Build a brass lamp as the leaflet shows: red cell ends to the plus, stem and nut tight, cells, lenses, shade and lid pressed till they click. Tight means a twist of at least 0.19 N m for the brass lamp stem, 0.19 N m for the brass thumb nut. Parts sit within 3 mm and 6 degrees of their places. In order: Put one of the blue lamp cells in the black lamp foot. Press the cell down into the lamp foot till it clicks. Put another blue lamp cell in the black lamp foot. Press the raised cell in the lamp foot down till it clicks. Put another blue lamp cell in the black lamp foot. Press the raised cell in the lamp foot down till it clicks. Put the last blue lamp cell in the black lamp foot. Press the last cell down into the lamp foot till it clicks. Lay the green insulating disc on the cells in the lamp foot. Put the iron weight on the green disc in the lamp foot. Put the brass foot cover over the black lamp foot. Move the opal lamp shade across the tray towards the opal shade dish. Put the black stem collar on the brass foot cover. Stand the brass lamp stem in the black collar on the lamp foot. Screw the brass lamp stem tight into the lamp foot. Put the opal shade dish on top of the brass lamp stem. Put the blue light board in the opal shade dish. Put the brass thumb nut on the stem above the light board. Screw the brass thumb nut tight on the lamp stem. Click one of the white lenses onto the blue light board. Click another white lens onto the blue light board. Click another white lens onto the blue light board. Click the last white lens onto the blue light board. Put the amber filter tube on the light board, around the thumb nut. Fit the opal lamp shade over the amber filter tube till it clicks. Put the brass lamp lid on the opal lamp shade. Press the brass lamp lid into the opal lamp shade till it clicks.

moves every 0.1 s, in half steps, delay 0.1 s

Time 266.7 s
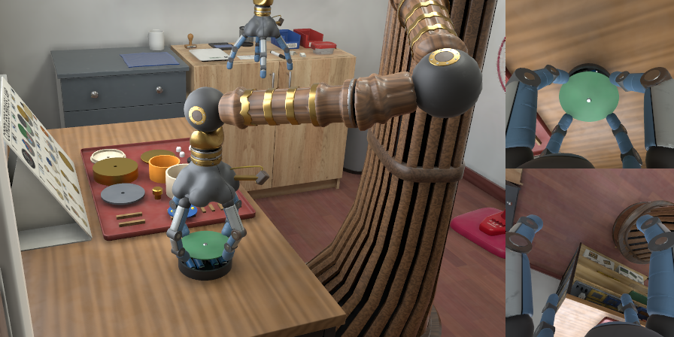C525 R515630755500600500509500400196t500390679i609500679m500609679r391500679e586502804 L485656496500600500576500435101t500558678i560500679m500438679r440500679e582561469

L502510502e496500500
L502510500
hold
hold
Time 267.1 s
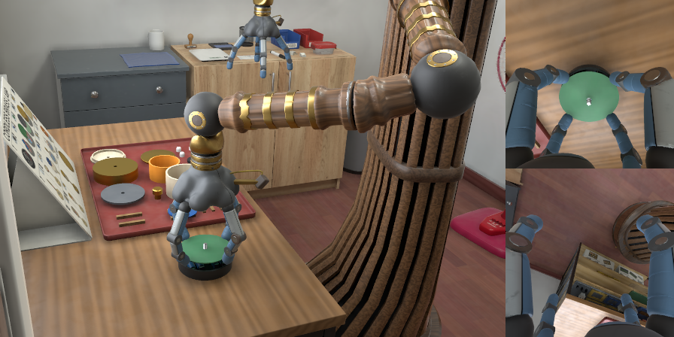C525 R515630755500600500509500400196t500390679i609500679m500609679r391500679e586502804 L485658497500600500576500435101t500558678i560500679m500438679r440500679e582561469

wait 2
L502504500
L502510500
L500512500
L500510500t500499500i497500499m499503500r503499500
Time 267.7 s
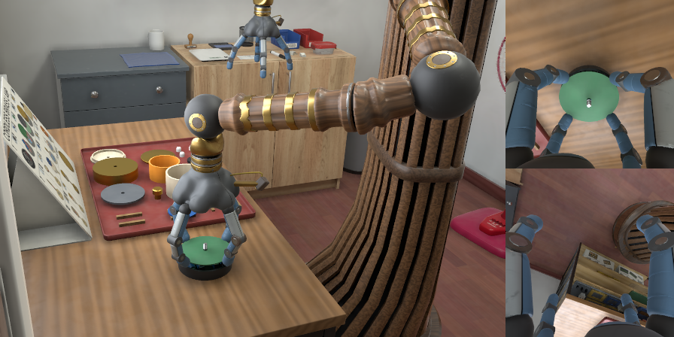C525 R515630755500600500509500400196t500390679i609500679m500609679r391500679e586502804 L485659497500600500576500435101t500558678i560500679m500438679r440500679e582562469

Li499500500m500501500r501500500
Lt500501500i501500500m500499500r499500500
Lt500501500i502500500m500499500r499500500
Lt500502500i502500500m500498500r498500500
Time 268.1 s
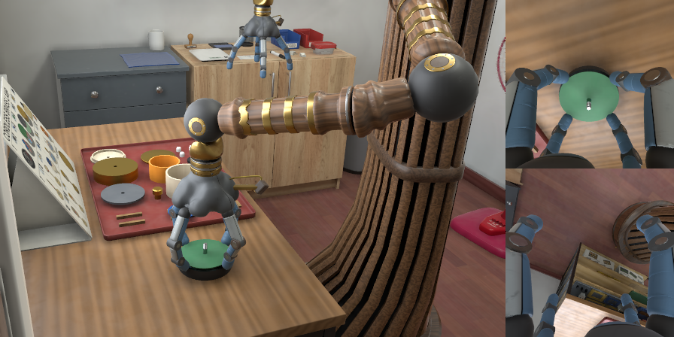C525 R515630755500600500509500400196t500390679i609500679m500609679r391500679e586502804 L485661496500600500576500435102t500559679i561500679m500437679r439500679e582563469

Lt500503500i503500500m500497500r497500500
Lt500508500i506500500m500494500r494500500
Li505500500m500496500
Lm500498500
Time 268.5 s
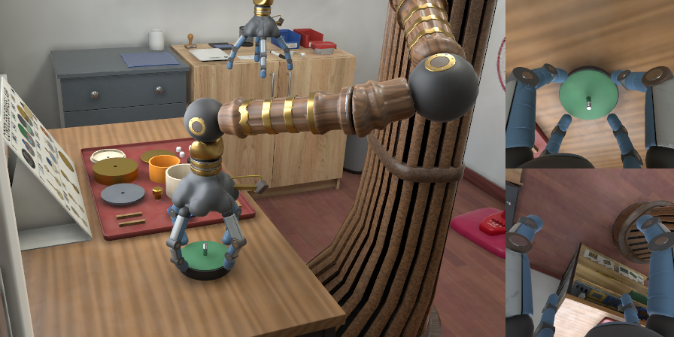C525 R515630755500600500509500400196t500390679i609500679m500609679r391500679e586502804 L485661496500600500576500435110t500563679i564500679m500434679r436500679e582563469

hold
hold
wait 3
L500476504
L496454510
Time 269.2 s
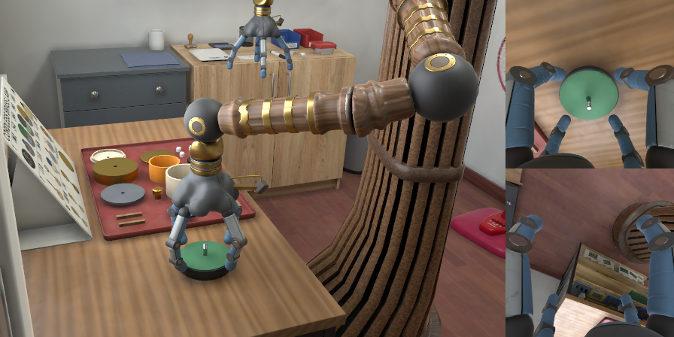C525 R515630755500600500509500400196t500390679i609500679m500609679r391500679e586502804 L485660497500600500576500435116t500568679i567500679m500432679r433500679e582563469

L478450530500498500500
L458458556500496500500
L444474572500496500500e422500508
L438488578500496500500e414506514
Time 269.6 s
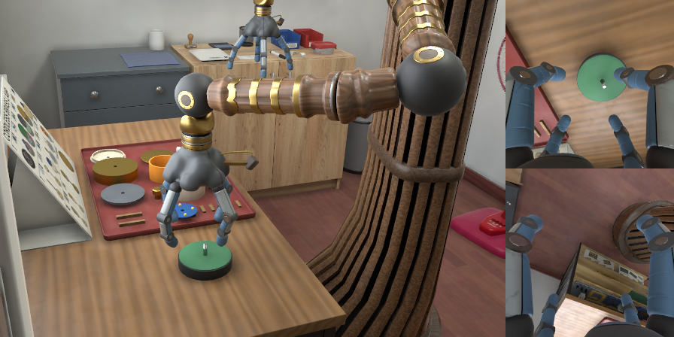C525 R515630755500600500509500400196t500390679i609500679m500609679r391500679e586502804 L478650505500600500578500437116t500568679i567500679m500432679r433500679e576560469

L438496580500494500500e412516522
L440498580500494500500e412518528
L438500578500496502500e414518532
L438500578500496502500e416516536
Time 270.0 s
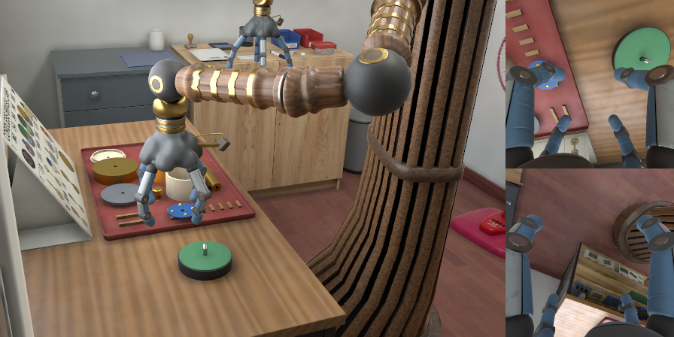C525 R515630755500600500509500400196t500390679i609500679m500609679r391500679e586502804 L463650523501600500580499440116t500568679i567500679m500432679r433500679e556563473

L440498580502494502500e416514540
L440500580
L438500578500496502500
L438500578500494502500
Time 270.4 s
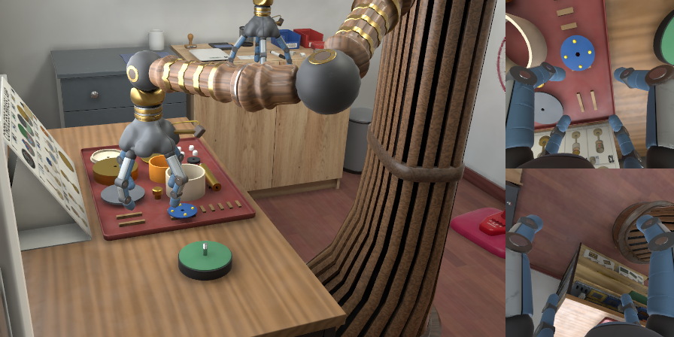C525 R515630755500600500509500400196t500390679i609500679m500609679r391500679e586502804 L449650541501600500582500443116t500568679i567500679m500432679r433500679e538566482

L440500578500494502500e420506556
L440502578500496502500e422502558
L442506574500496502500e428506562
L450514566500496502500e440510560
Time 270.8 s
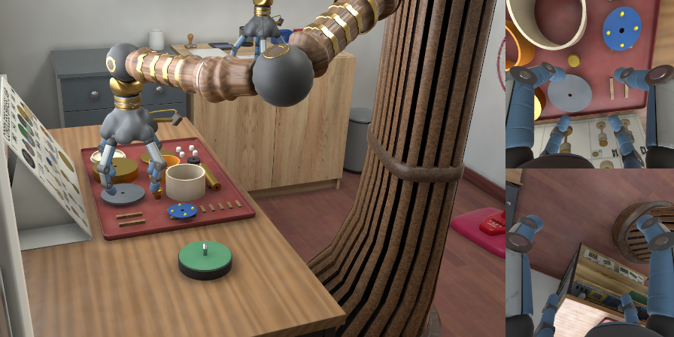C525 R515630755500600500509500400196t500390679i609500679m500609679r391500679e586502804 L435651558501600500585499447116t500568679i567500679m500432679r433500679e519567494

L468526544e462512544
L484530520
L496518504
L502504498
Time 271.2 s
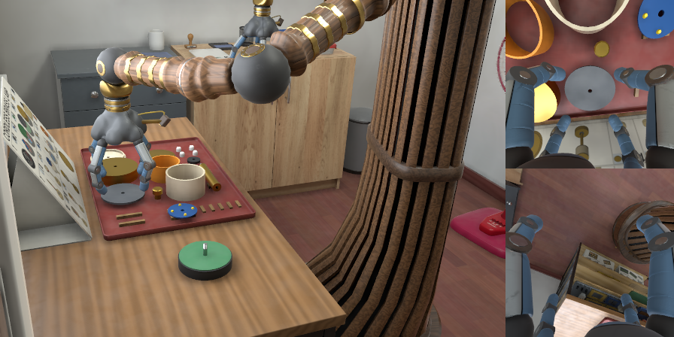C525 R515630755500600500509500400196t500390679i609500679m500609679r391500679e586502804 L428656567501600499585499448116t500568679i567500679m500432679r433500679e510569504

hold
L502500498
L502502498
L502518498
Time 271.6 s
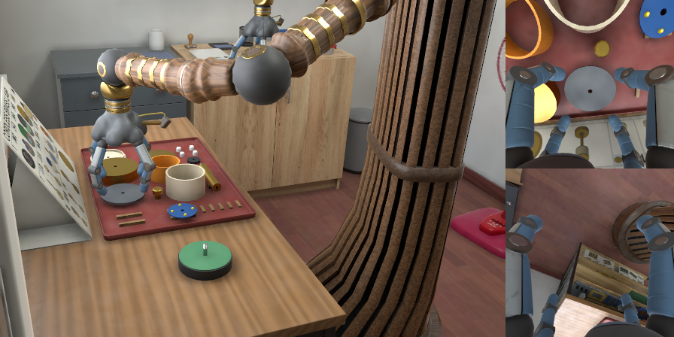C525 R515630755500600500509500400196t500390679i609500679m500609679r391500679e586502804 L428656566500600500585500448116t500568679i567500679m500432679r433500679e510570504

L502534496
L502540496
L502534496
L502518498
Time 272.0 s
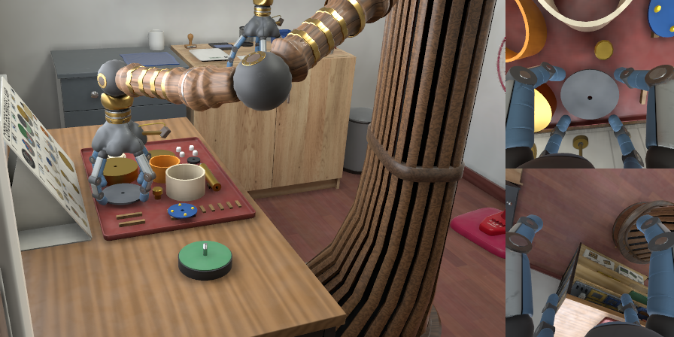C525 R515630755500600500509500400196t500390679i609500679m500609679r391500679e586502804 L428664566500600500585500448116t500568679i567500679m500432679r433500679e511573505

hold
Lt500497500i497499500m500503500r503500500
Lt500492500i492499500m500508500r508500500
Lt500488500i488499500m500512500r512500500
Lt500499500i498500500m500502500r502500500
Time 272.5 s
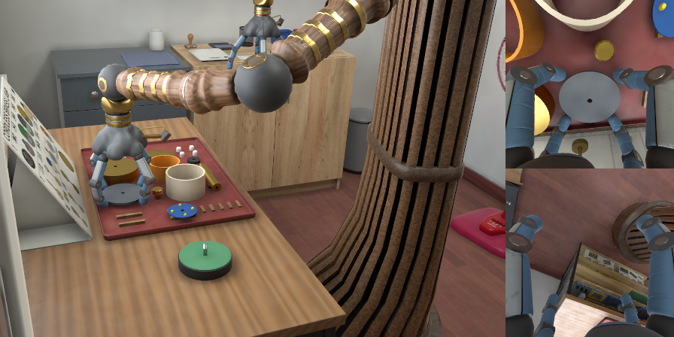C525 R515630755500600500509500400196t500390679i609500679m500609679r391500679e586502804 L428665566500600500585500448110t500564679i565500679m500435679r435500679e511574506

Lt500497499i494500499m500506499r506500499
L502502498t500492498i489500498m500511498r512500497
Lt500489498i486500497m500515497r515500497
hold
hold
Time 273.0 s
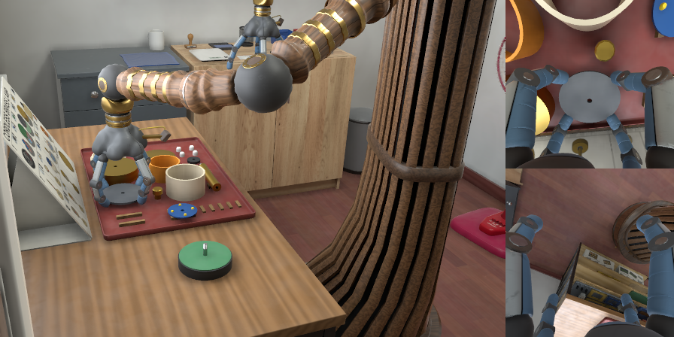C525 R515630755500600500509500400196t500390679i609500679m500609679r391500679e586502804 L428665566500600500585500448100t500560678i560500678m500440678r440500678e511575506

L502498498
L504492498
L506474494
L510456488e502476482
L528450466e520472462
L546452444502504500500e542478446
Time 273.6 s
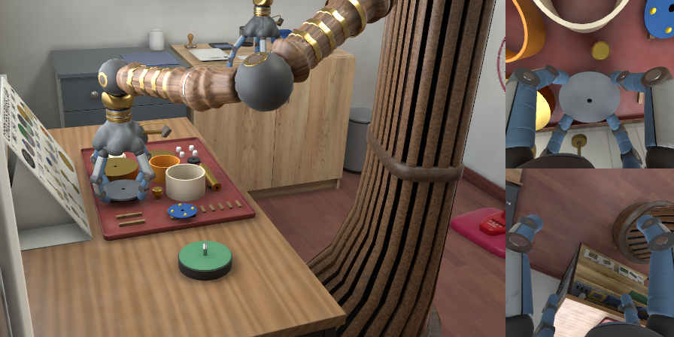C525 R515630755500600500509500400196t500390679i609500679m500609679r391500679e586502804 L429661565500600500585500448100t500560678i560500678m500440678r440500678e512572503

L558464428502506500500e560486440
L562476422500504498500e566488442
L564486420500504498500e568488446
L564490420500506498500e572488448
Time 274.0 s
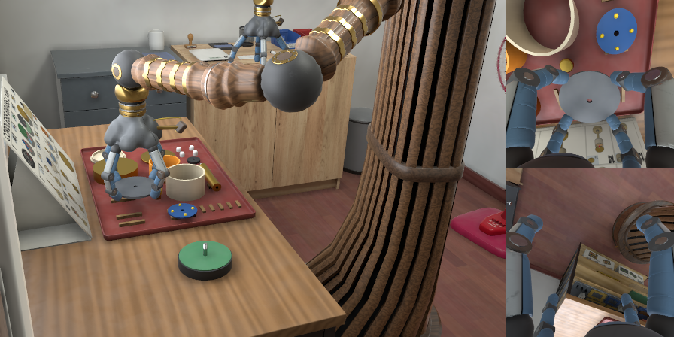C525 R515630755500600500509500400196t500390679i609500679m500609679r391500679e586502804 L441653551499600500584501445100t500560678i560500678m500440678r440500678e525568490

L564488420500506498500e574488452
L564488420500504498500e576486456
L564488422500504498500e576482460
L566490422500504498500e576482464
